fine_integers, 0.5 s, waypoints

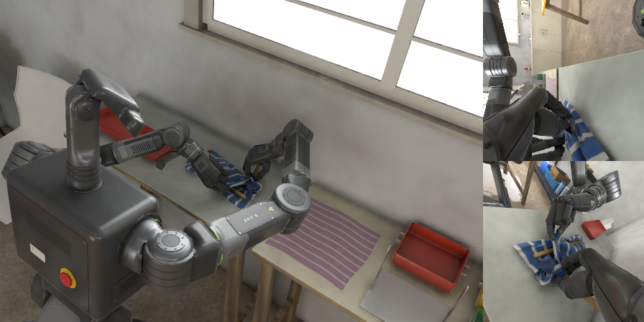R 605 -91 816, 9 5 -100, -44 90 0, 3, tips 20 44 122, 29 65 128, 7 60 127, -10 43 56, -22 42 51. L 500 -39 816, 56 -37 -74, 55 84 0, 0, tips 14 -40 125, 25 -49 125, 6 -51 128, -10 -43 56, -22 -41 51. Base. Camera -319 -608 1757, 65 41 -64, 58 -81 7
60454,-9148,81649,-6838,29683,405,301,2018,4449,12228,2888,6500,12774,672,6001,12702,-984,4284,5598,-2209,4221,5081,49989,-3871,81642,6931,23159,-2730,0,1416,-3951,12518,2452,-4868,12524,645,-5092,12772,-984,-4264,5631,-2167,-4136,5112,0,0,0

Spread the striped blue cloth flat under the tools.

61089,-9839,81793,-6750,29661,368,0,2024,7633,10220,1897,3520,11555,450,3639,11391,-993,4306,5593,-2179,4226,5081,48499,-3361,81473,7015,23238,-2730,0,2097,-8299,9901,1649,-2808,11454,309,-2688,11126,-1000,-4237,5618,-2106,-4074,5165,-4,-7,0
